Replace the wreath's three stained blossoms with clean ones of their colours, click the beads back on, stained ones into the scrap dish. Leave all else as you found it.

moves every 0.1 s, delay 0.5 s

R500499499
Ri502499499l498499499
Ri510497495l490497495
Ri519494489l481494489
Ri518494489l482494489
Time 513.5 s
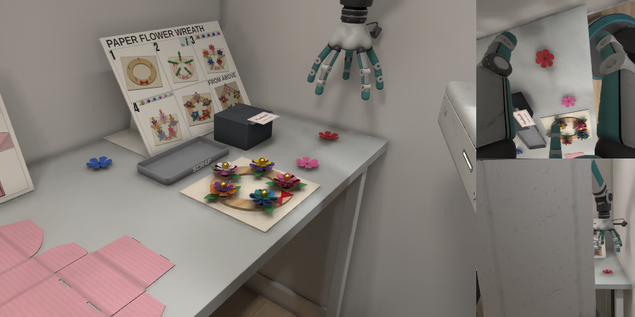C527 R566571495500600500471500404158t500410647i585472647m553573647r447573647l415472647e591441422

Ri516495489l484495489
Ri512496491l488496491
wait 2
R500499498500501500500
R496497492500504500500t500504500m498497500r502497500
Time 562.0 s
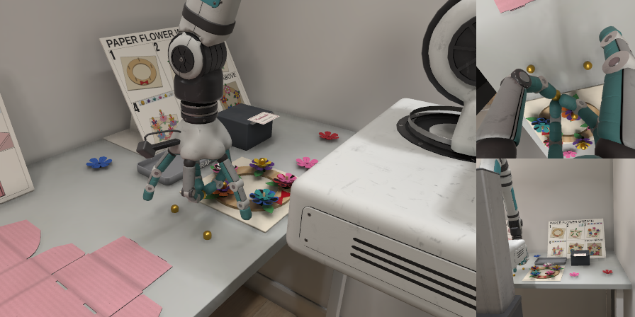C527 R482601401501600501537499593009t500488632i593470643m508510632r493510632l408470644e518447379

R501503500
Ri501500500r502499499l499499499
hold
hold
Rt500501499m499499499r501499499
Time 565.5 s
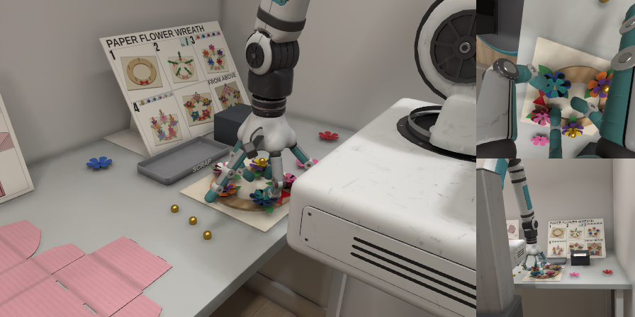C527 R513599414500600500471500596045t500469633i613463629m518525633r482525633l388464630e537441386

R501503500
hold
hold
hold
R502499500t500502500m498497500r502497500l499500499
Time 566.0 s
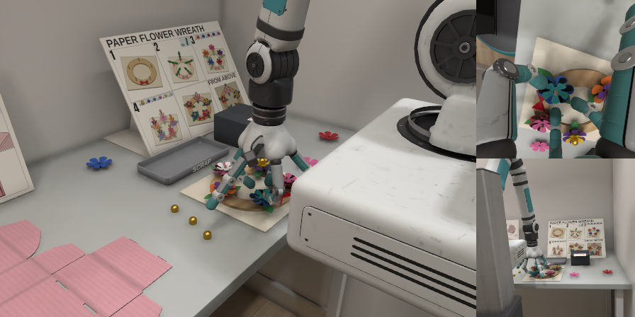C527 R513603414500600500471500596045t500469633i613463629m518525633r482525633l388464630e534444390

Rt500504500m497496500r503496500
Rt500503500m497496500r503496500
Rt500503500m497496500r503496500
Rt500505500m497496500r503496500
Rt500505500m499500500r503496500
Rt500500499m499499499r501499499
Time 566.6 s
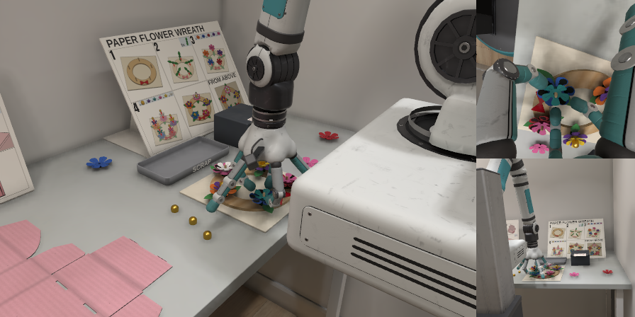C527 R514604414500600500471500596043t500470633i613463629m517524633r483524633l388464630e533444390

Rt500502498i499501501m498497498r502498498l499500499
Ri496502504l502501502
Rt500502499i494502505l503501503
Ri494502505l504501503
R501496499i495501504
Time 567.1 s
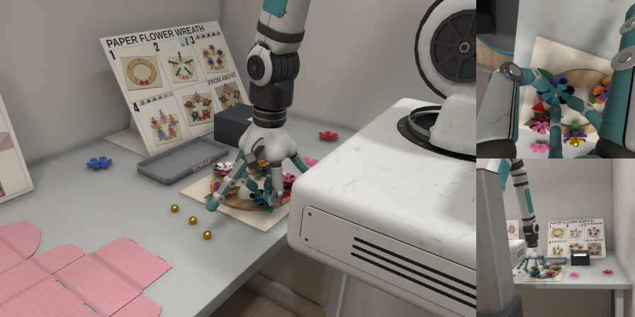C527 R514603414500600500471500596034t500475633i613463629m515520633r486520634l389464631e534444390

R501493499i494502504l503501502
R501490499i495502504l505501503
R500488498i496502503l505502504
R496483496500499500500i496501503l506502504
R488480494500496500500
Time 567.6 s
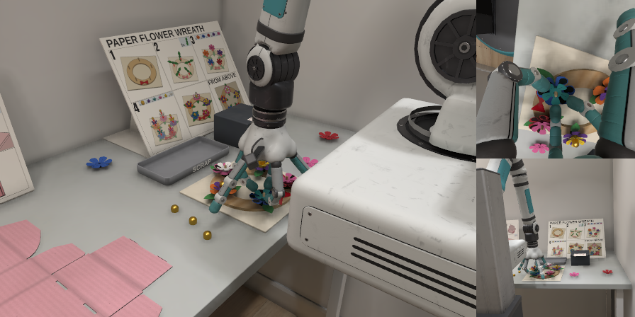C527 R514603414500600500471500596033t500474633i606465635m515520633r486519633l393466635e533444390

R476481487500492500500
R464486480500488500500i500500499
R455493476500485500500
R450499474500484500500i500501500l501500500
R448503474499484501500
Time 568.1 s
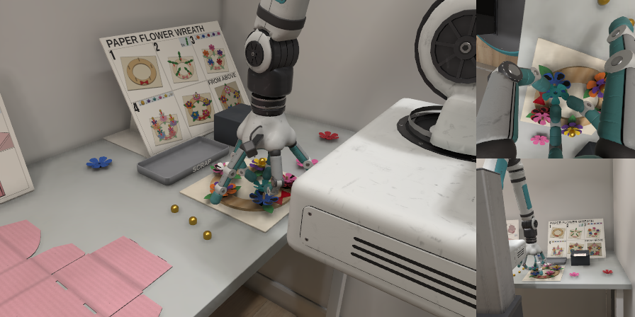C527 R511595412500600500469500595033t500474633i599468640m515520633r486519633l401468640e538439383

R449506474499483501500
R455515477499484501500
R463524482499487501500
R478528489500491501500
R492526495500495501500
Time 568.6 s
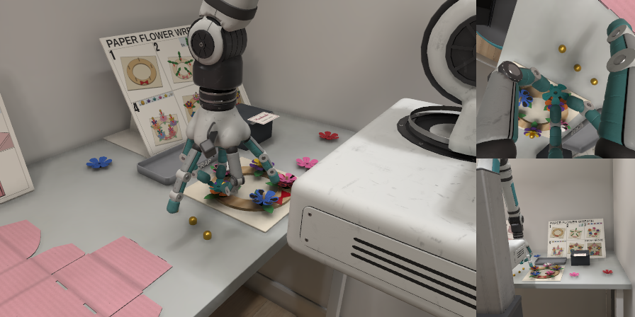C527 R486592400501600501445500583033t500474633i599468640m515520633r486519633l403469641e528440374

R499519498
R502513499
R502509500
R502507500
hold
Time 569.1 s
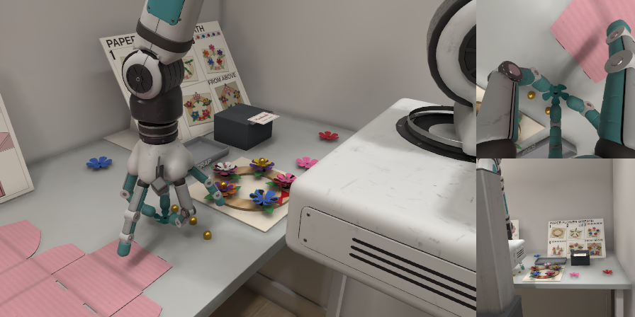C527 R469603391501600501429500570033t500474633i598469640m515520633r486519633l403468640e513449373

hold
Ri499500500m499498499r501499499
Rt500501500m500499500r500499500
Rt500499500i501500500m500501500r500501500
Ri500500501
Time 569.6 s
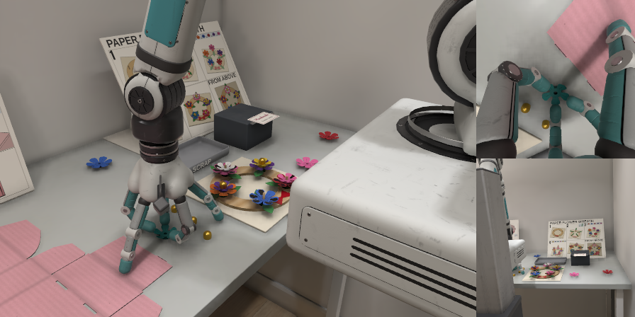C527 R469609391500600500428500569033t500474633i599469640m514520633r486519633l403468640e508454375

R502500500t500498500i500500501m501501500r499501500
Rt500498500i500500499m501502500r499502500
Rt500496500i497501501m503503500r497503500
R501499500t500496500i503499497m503504500r496505500l495498497
Rt500498500i507497495r497504500l491497494
Ri512495490l490497493
Ri512495490l491497493
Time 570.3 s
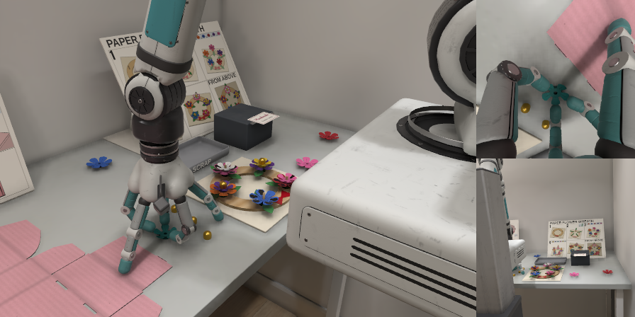C527 R470609391500600500428500569035t500472633i600468640m515520633r486520633l403468640e508454375

Ri512496490l493498495
R501497500i508498493l495498496
R502493500i504499496l497499497
R502486501500499500500
R502479502l498499498
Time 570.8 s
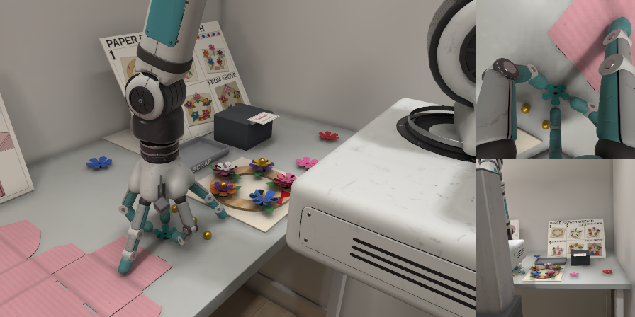C527 R470609391500600500428500570045t500469633i602467638m518524633r482525633l396466636e508454375

R509473506500496500500l498499498
R518468512500492500500
R529470520500488500500l497499497
R540480528500485500500
R545489534500484500500
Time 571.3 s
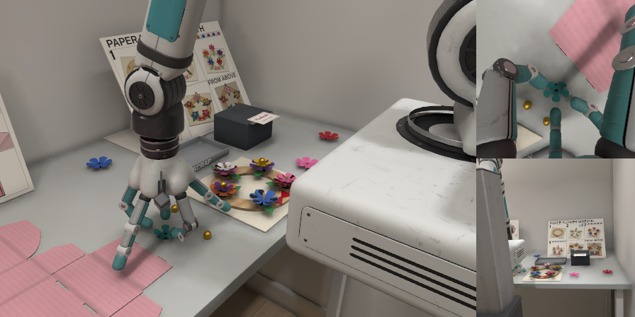C527 R470605391500600500428500569045t500469633i612464630m518525633r482525633l391464632e512450374

R547494536500483499500
R549497536500482499500
R550498535500482499500
R549500534501482500500
R548503533501483500500
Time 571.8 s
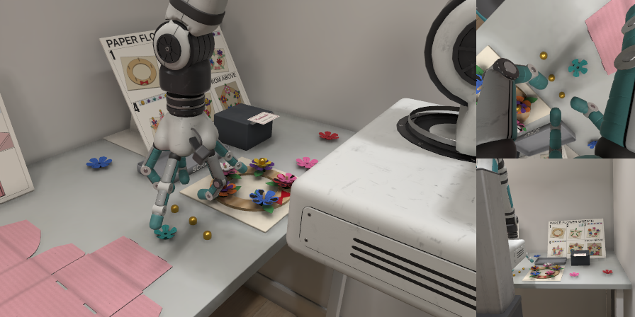C527 R484592401499600500415499552045t500469633i612464629m518525633r482525633l389464631e529440376

R544507530501485499500
R538511526501487499500
R528514519501490499500
R517516510501495499500
R508513504501498499500
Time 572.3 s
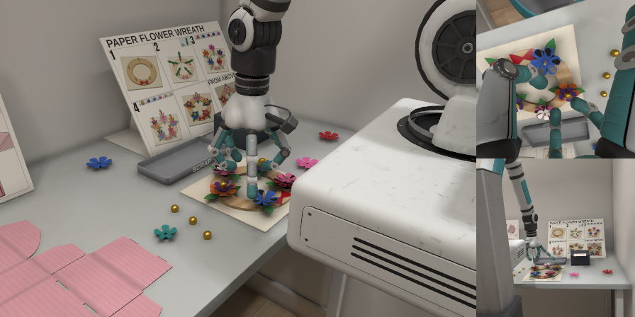C527 R510591420499600499402499521045t500469633i612464629m518525633r482525633l388463630e542438384

hold
hold
hold
hold
R501507499
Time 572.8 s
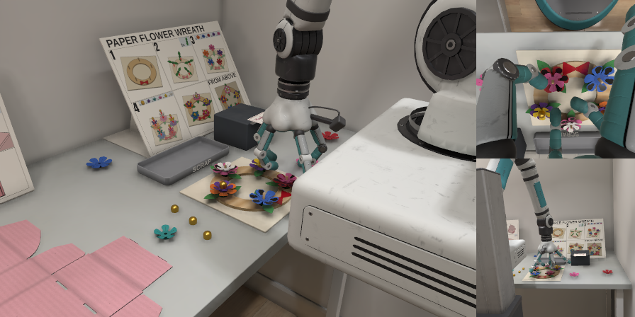C527 R526598431499600500400499503045t500469633i612464629m518525633r482525633l388463630e544442394

R501514499
R501513499
R500508499
hold
hold
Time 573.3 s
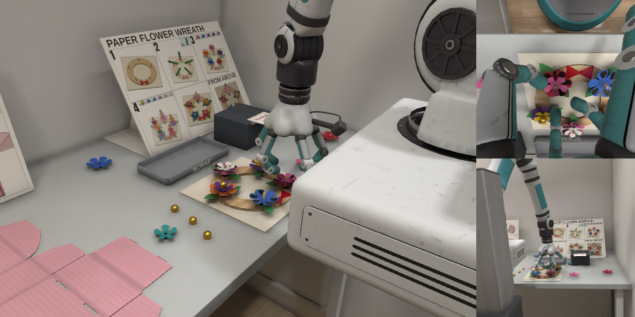C527 R526599431500600500400500502045t500469633i612464629m518525633r482525633l388463630e544443395

R501499500
hold
Rm499499500r501499500l499500499
R501499500t500503500m497496500r503496500
R501499501
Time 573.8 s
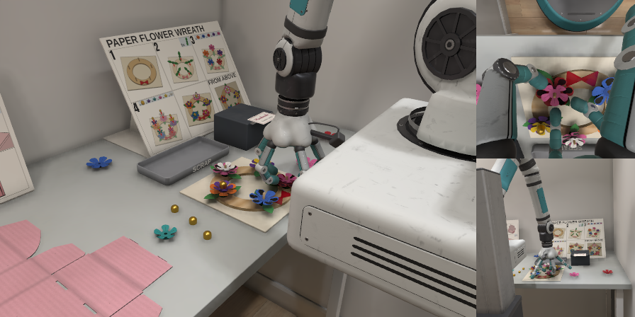C527 R526604431500600500400500502045t500469633i612464629m518525633r482525633l388463630e542446399

Rt500503500m497496500r503496500
R501500500t500503500m497496500r503496500
Rt500506500m497496500r503496500
Rm499500500r501500500
Rt500501499i499500501m499499499r501499499
Rt500501498i496501504m498497498r502498498l501500501
Ri494502505m498497498l503501503
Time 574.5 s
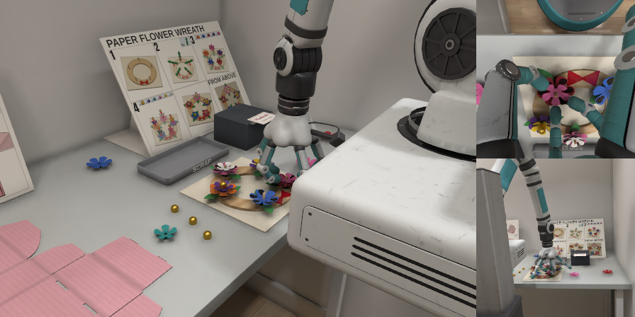C527 R526604431500600500400500503037t500472633i612464629m515521633r484521633l389464631e542446399

Ri494502505l504501504
R501499500i494502505
R502496500i494502505l503501503
R502493500i494502504
R502490499i497501502
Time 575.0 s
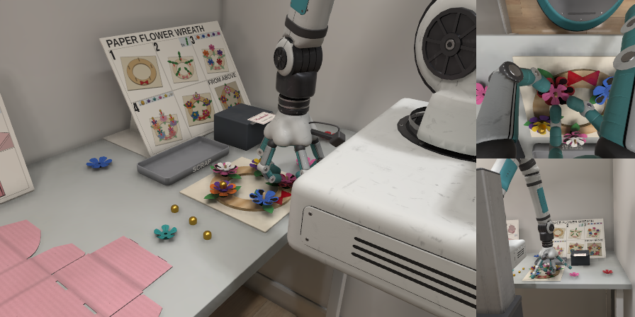C527 R526604431500600500400500503033t500475633i612464630m515520633r486520633l390464632e542446399

R502488500
R505483503i497501502l501501501
R509480508
R518481518500501500500
R526484528500502500500
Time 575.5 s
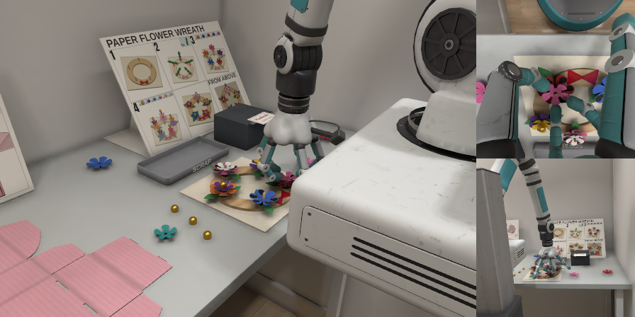C527 R526602431500600500400500502033t500474632i602467638m515520633r486520633l395466636e542445397

R532490535499503500500
R535495539500503500500
R537498541500503499500
R539500542500503499500
R539504543500503500500
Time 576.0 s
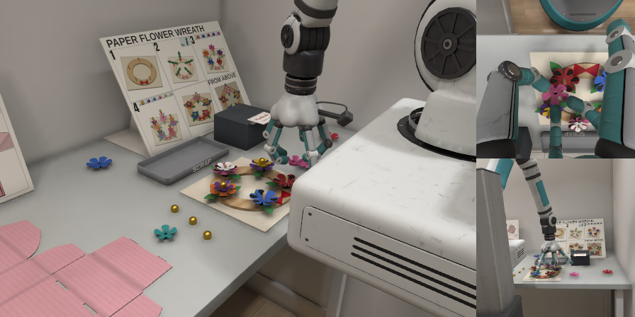C527 R532593437500600500400500503033t500474633i598468641m514519633r486519633l396467637e550440392

R537509542501503500500
R532517534501503499500
R525524525
R514527515501501499500
R506525506
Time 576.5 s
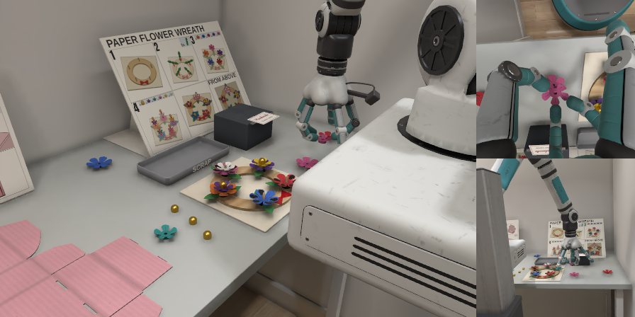C527 R552591459499600499400499509033t500474633i598468641m514519633r486519633l396467637e560446404

R502519500
R500513499501501500500
R500509499
R500506499
R500503498
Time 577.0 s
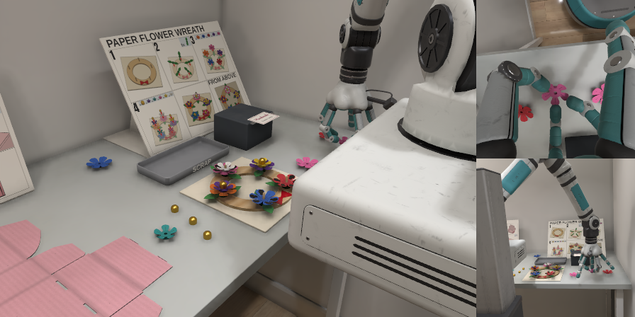C527 R565602474500600499401500513033t500474633i598468641m514519633r486519633l396467637e565456415

hold
hold
Rt500501499m499499499r501499499
Rt500501500m500499500r501500500
Rt500499500m500501500r500501500
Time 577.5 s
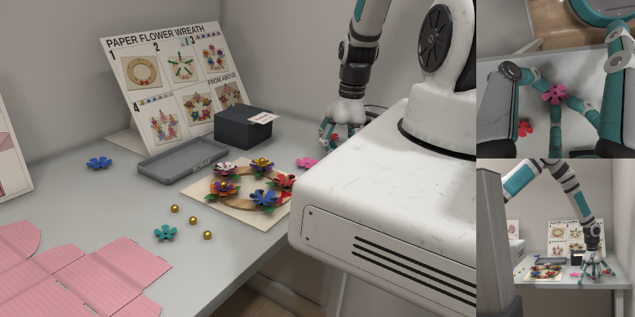C527 R566609474500600500401500514033t500474632i598468641m514519632r486519632l396467637e565460420

R500499499m501501500r499501500
Rt500498500m501502500r499502500
Rt500498500r498502500
R500499499t500495500i505498496m503505500r496505500l497499497
Rt500497500i510497493m503504500l494498495
Ri512496491l493498494
Ri509497493l494498494
Ri506498495
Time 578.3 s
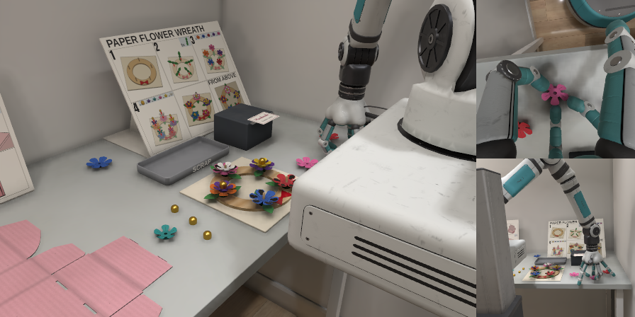C527 R566609474500600500401500514036t500472632i598468641m515521632r485520632l396467637e565460420

Rl496498496
Rl498499498
R499499498i501500499
Rl496499496
Rl496499496
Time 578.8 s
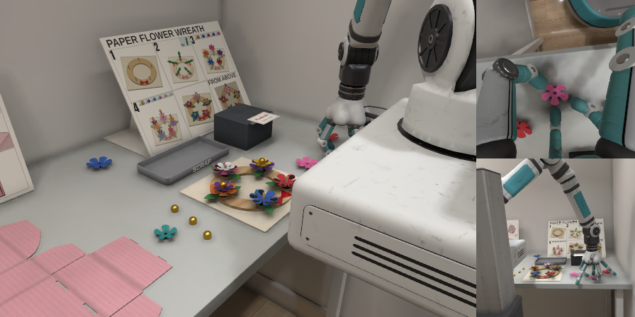C527 R566609474500600500401500514046t500469632i611464631m518525633r482525633l391465633e565460420

Rl496499496
Ri502499498
R501497499
R500492499
R499488499i501500499
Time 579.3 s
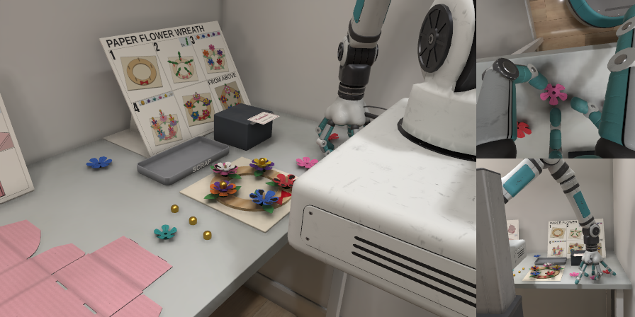C527 R565609474500600500401500514046t500469632i611464631m518525633r482525633l391465632e565460420

R498484498
R496479497500504500500
R492474494500512500500
R484473491500521500500i502499498
R474475487500527500500
R465481484499531500500
R460488483500534500500i500500499
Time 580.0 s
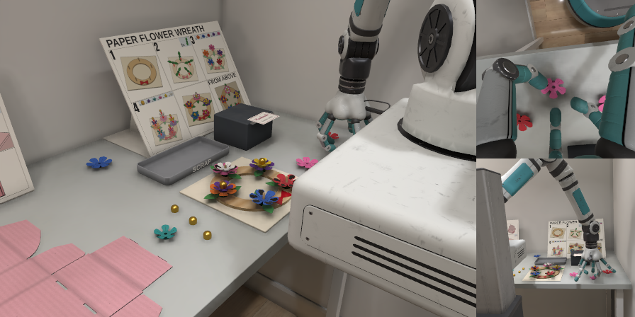C527 R565604474500600500401500515046t500469632i612464630m518525633r482525633l391465633e564456416

R459494483500537500500
R458496482500538501500
R459498481500539501500
R460499481500540501500i500500501
R461500481500540501500
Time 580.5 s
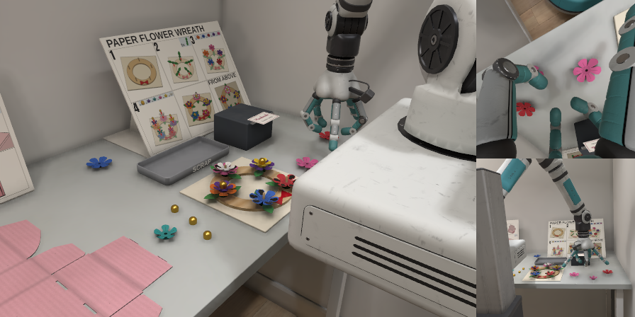C527 R551591468500600500419500558046t500469632i613463629m518525633r482525633l391465633e557447405

R461500480500540501500i500500501
R461500479500539501500
R460501480500538501500
R460502481500537501500i501500499
R462504483499534501500
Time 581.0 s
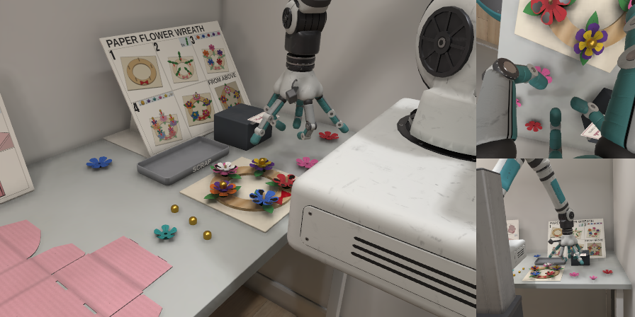C527 R528590458501600501480500598046t500469632i613463629m518525633r482525633l391465633e546445400

R467507484499530501500
R474510487500525501500i502499498
R481511491500519501500
R489512495500510501500
R496510497
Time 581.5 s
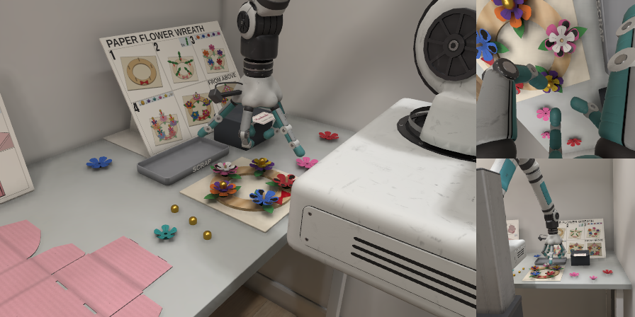C527 R505591447501600501550499586046t500469632i611464631m518525633r482525633l391465633e536446396

R500505499
hold
hold
hold
hold
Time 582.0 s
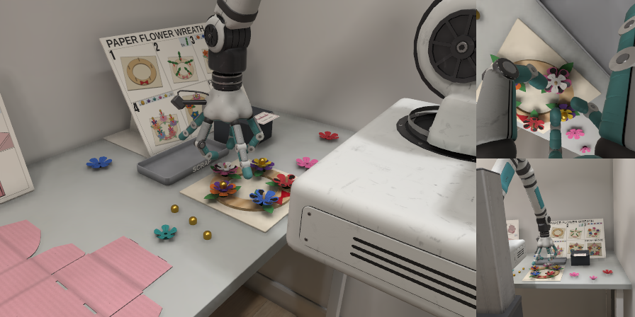C527 R494598442500600500577500564046t500469632i613463629m518525633r482525633l391465633e529450398

hold
R501499501
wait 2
R501507500500502500500
R501514500500503500500
R501513500
R501508499
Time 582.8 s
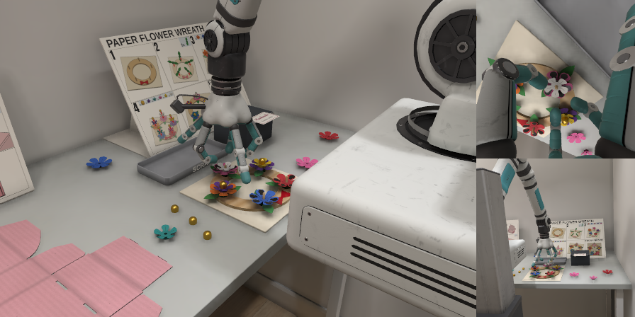C527 R494598442500600500577500564046t500469632i613463629m518525633r482525633l391465633e529451398

hold
hold
hold
Rt500502500m498497500r502497500
R500499501t500504500m497496500r503496500
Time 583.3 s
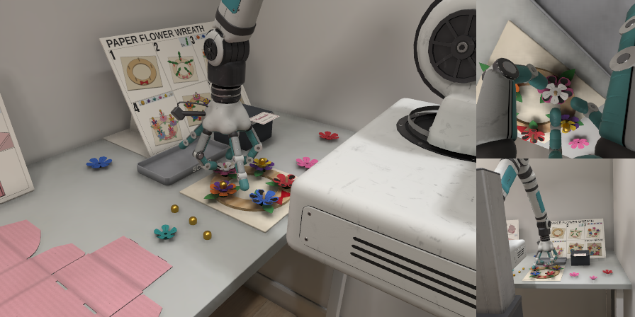C527 R494604442500600500578500562046t500469632i613463629m518525633r482525633l391465633e527454401

Rt500503500r503496500
Rt500502500m497496500r503496500
Rt500505500m497496500r503496500
Rt500505500m497496500r501500500
Rt500505500m499500500r500501500
Rt500501499i499500501m499499499r501498499l497499497
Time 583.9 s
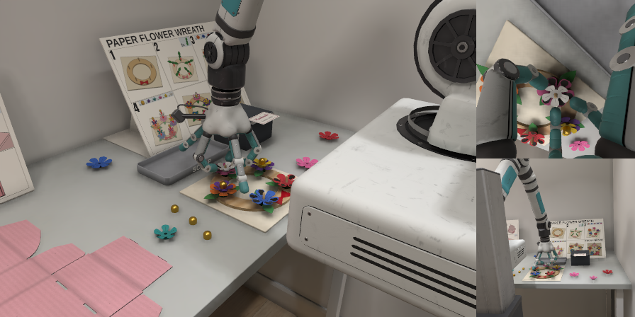C527 R494604442500600500578500562040t500472632i613463629m516522633r484522633l391465633e526454401

Rt500501498i496501503m498497498r502496498l499500499
Ri494502505l502500501
Rt500502498i494502505r503496498l503501502
Ri494502505l502500501
R501497499i494502505
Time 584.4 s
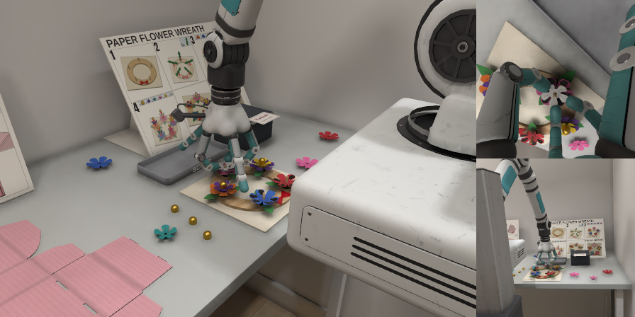C527 R494604442500600500578500562033t500476633i613463629m514520633r485521633l391465633e526454401

R501493499i494502505l498499498
R501490500
R500487499
R495482497i501500499l496499497
R486479494500499500500
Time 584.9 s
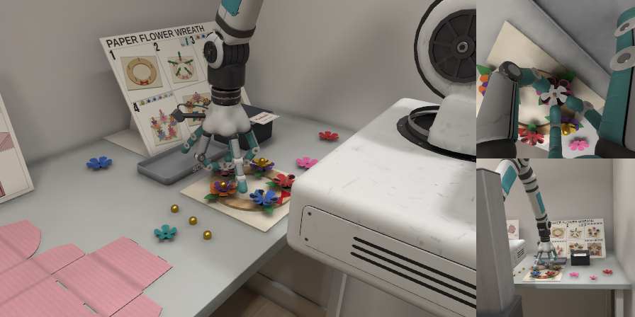C527 R494604442500600500578500562033t500475632i606465635m514519633r485520633l398467638e526454401

R471481488500498500500
R458486482500497500500i499501501
R449492478500496500500
R445497476500496500500
R443500475500496500500
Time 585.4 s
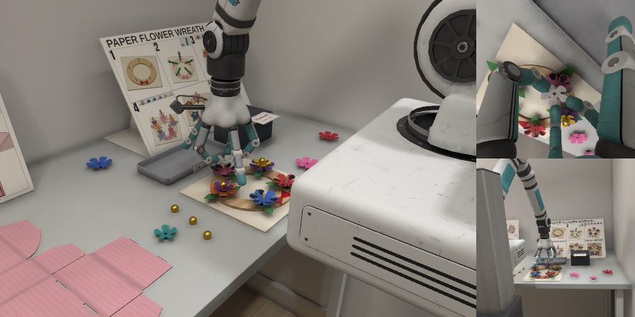C527 R492597441500600500578500562032t500475632i601467639m514519633r486520633l400467640e528449396

R445504475499495501500i500499499
R451514478499495501500
R460523483500496501500i500499500
R475527489i497501502r502497498
R489527495500499501500
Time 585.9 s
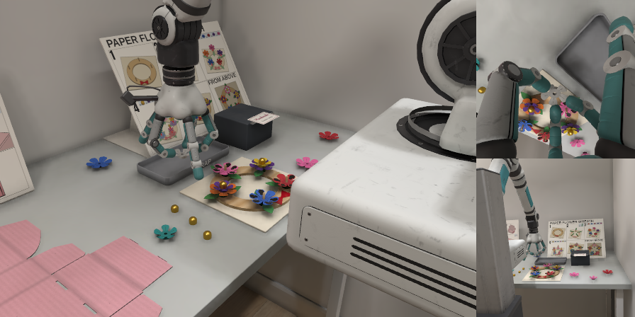C527 R469592432501600501575499567032t500475632i601468639m514519633r486519633l399467639e519451390

R497522499i499501500
R500515500i499501500
R501509501
R501506501
R501503501
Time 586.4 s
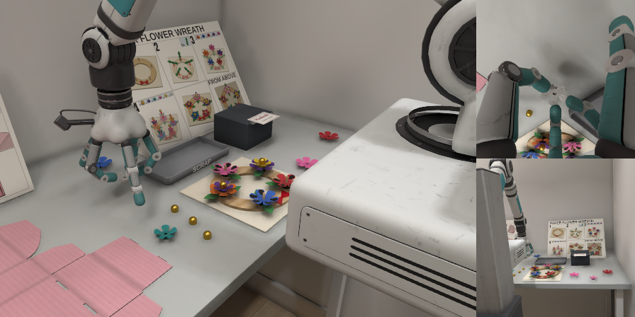C527 R444601421501600500570499572032t500475632i600467639m514519633r486519633l399467639e504463387

hold
R502500500
hold
Rt500502499r502498499l498499498
R501499500t500501500m500499500r501499500l499500499
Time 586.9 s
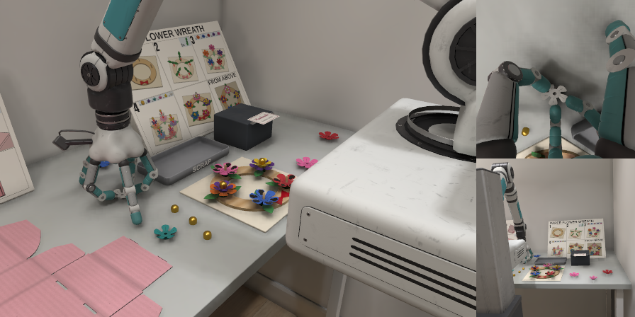C527 R443610421500600500569500572032t500474632i597469641m514519633r485519633l399467639e500469389

Rt500499500m500501500r500501500l499500500
Rr499501500
Rt500498500m501501500
Rm501502500r499501500
Rt500497500i501500499m503503500r498503500
Rt500496500i508497495m504505500r497505500l494498495
Rt500497500i510497494l492497493
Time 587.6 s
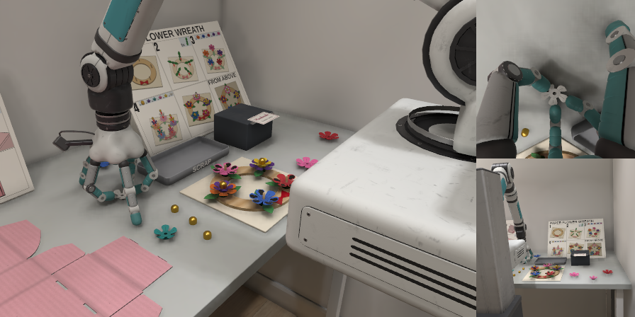C527 R443610421500600500569500572033t500474633i597469641m514519633r485519633l401468640e500468389

Ri509497494m502503500l491497493
Ri508497494l493498494
R501497500i506498495
R501491500l498499498
R502483500
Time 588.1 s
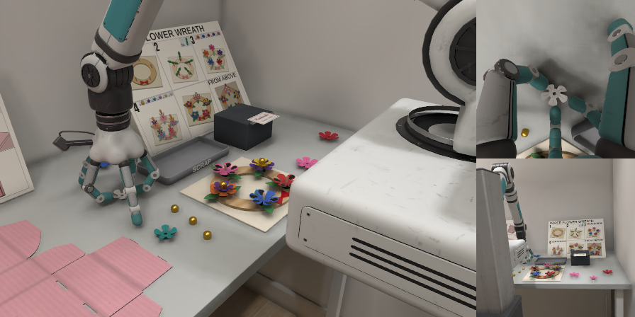C527 R443610421500600500569500572042t500470633i601467638m517523633r483523633l396466637e500469389

R504472500
R509466502i501500499
R518468506
R525475510
R524484510i502499498
